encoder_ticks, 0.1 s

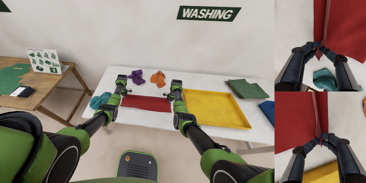R joints 2 37 51 0 -111 -2, 680 -236 45, 30 0 -95, 95 0 30, 0, tips 0 -7 146, 12 10 147, -12 10 147. L joints 0 36 53 0 -112 0, 677 221 46, 30 0 -95, -95 0 -30, 0, tips 0 5 146, 12 -8 147, -12 -8 147. Torso joints 643. Base. Head 8 52. Camera 110 10 862, 61 9 -79, 14 -99 0
2066,2472,2628,2043,790,2027,0,0,-7,146,12,10,147,-12,10,147,2048,2462,2646,2049,779,2049,0,0,5,146,12,-8,147,-12,-8,147,643,0,0,2048,2139,2639

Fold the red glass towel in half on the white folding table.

2065,2506,2553,2041,818,2028,0,0,9,138,12,-3,142,-12,-1,142,2047,2495,2575,2047,794,2050,0,0,-9,139,12,4,142,-12,3,142,643,0,0,2048,2139,2639
